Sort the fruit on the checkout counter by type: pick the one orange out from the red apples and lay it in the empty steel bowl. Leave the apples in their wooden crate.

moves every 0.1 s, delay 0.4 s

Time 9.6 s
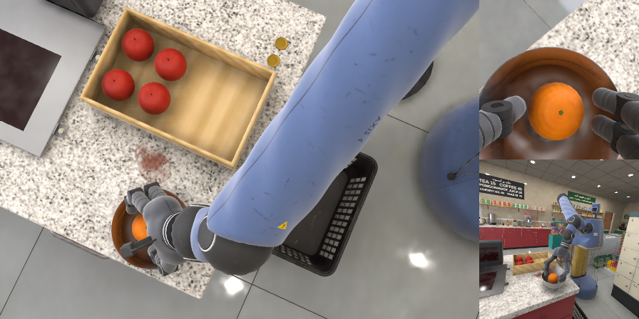C583 R465721245456590500469485594069t500454677i515543678m485546679e565588318

R511474500t500488500i500513500m500512500
R507486500
hold
hold
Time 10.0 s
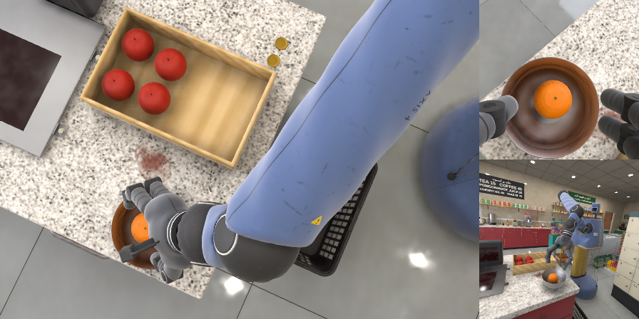C583 R469703245456590500469485594086t500445677i515553678m485554678e572579322

hold
hold
hold
hold
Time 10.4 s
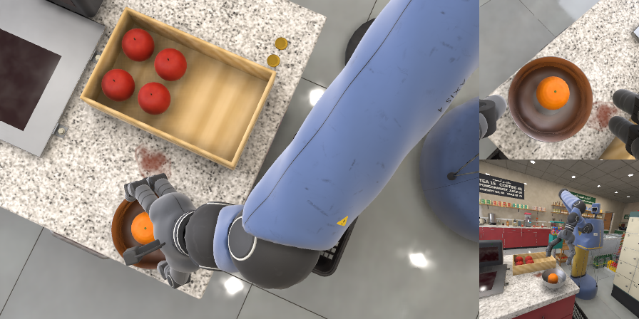C583 R472697245456590500469485594108t500434677i515565678m485565678e575575323

hold
hold
hold
hold
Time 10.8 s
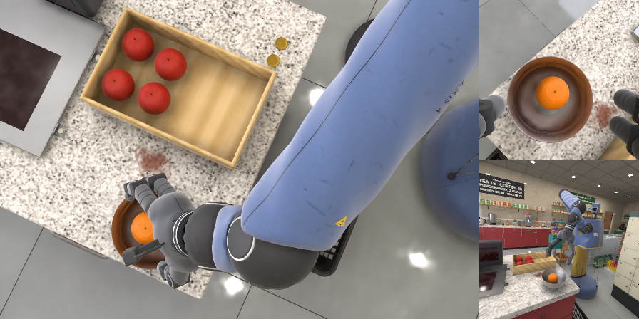C583 R472697245456590500469484594109t500433677i515565678m485565678e575575323

hold
hold
hold
hold
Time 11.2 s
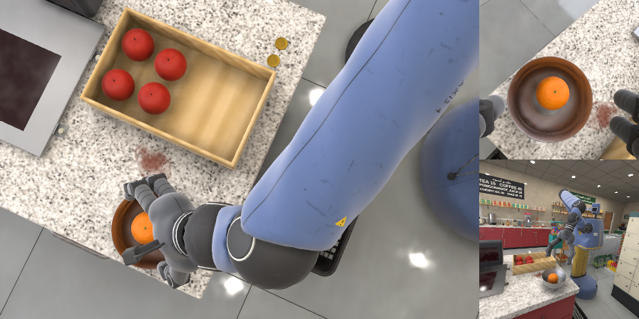C583 R472697245456590500469484594109t500433677i515565678m485565678e575575323

done
